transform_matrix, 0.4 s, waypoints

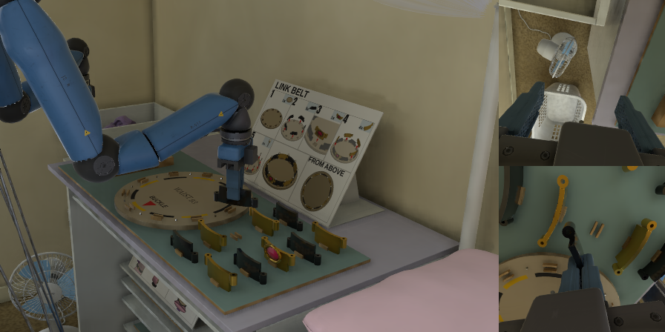R 505 -265 104, 0 0 -100, -82 -58 0, 7. L 418 467 97, 0 0 -100, 0 -100 0, 94. Base. Camera -216 -1350 648, 54 77 -34, 82 -57 2
right matrix: 0.575 -0.818 -0.005 0.505 -0.818 -0.575 0.002 -0.265 -0.004 0.003 -1.000 0.104; gripper: 0.007
left matrix: 1.000 0.000 -0.001 0.418 0.000 -1.000 0.000 0.467 -0.001 0.000 -1.000 0.097; gripper: 0.094
base: 0.000 0.000 0.000

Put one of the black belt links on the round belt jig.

right matrix: 0.787 -0.616 -0.001 0.513 -0.616 -0.787 0.002 -0.247 -0.002 -0.001 -1.000 0.104; gripper: 0.000
left matrix: 1.000 0.000 0.000 0.418 0.000 -1.000 0.000 0.467 0.000 0.000 -1.000 0.096
